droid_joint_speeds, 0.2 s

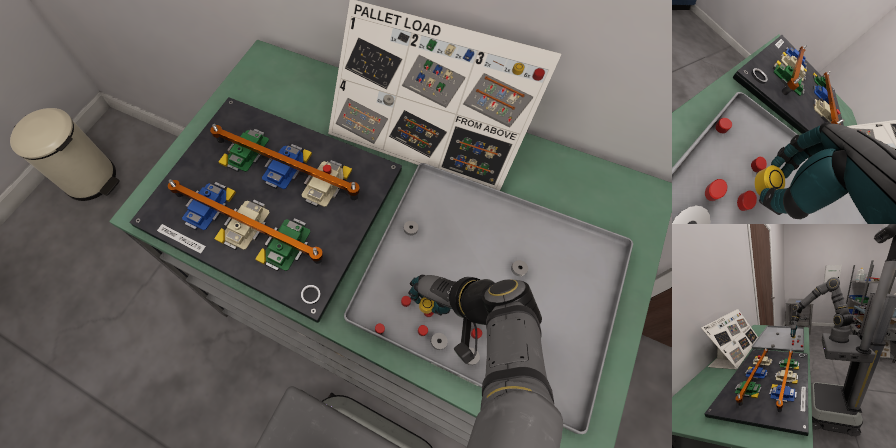R joints 58 24 50 119 27 46 -105, 415 28 71, 0 0 -100, 25 97 0, 22, tips 13 22 104, 20 56 105, 6 56 105. Torso joints 541. Base. Camera 162 25 869, 36 26 -90, 47 -88 -7

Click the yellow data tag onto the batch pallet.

[-0.44, 0.01, 0.30, 0.11, -0.09, 0.02, -0.05, 0.92, 0.000, 0.000, 0.000, 0.000, 0.000, 0.000, 0.000, 0.000, 0.000, 0.000, 0.000, 0.000, 0.00]
